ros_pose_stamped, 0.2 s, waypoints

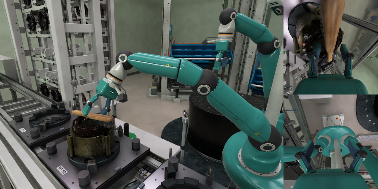R 299 53 1271, 0 0 -100, 0 -100 0, 96. L 558 617 1148, 27 49 -83, 10 84 53, 59. Camera 32 948 1430, 62 -71 -33, -75 -66 0
right_pose: {position: {x: 0.2995, y: 0.0533, z: 1.2706}, orientation: {x: -1.000, y: 0.000, z: 0.000, w: 0.000}}
right_gripper: {position: 0.0960}
left_pose: {position: {x: 0.5585, y: 0.6170, z: 1.1483}, orientation: {x: 0.086, y: 0.953, z: 0.265, w: 0.116}}
left_gripper: {position: 0.0590}

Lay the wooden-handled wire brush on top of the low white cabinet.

right_pose: {position: {x: 0.2997, y: 0.0533, z: 1.2705}, orientation: {x: -1.000, y: 0.000, z: 0.000, w: 0.000}}
left_pose: {position: {x: 0.5652, y: 0.6237, z: 1.1369}, orientation: {x: 0.086, y: 0.953, z: 0.266, w: 0.117}}
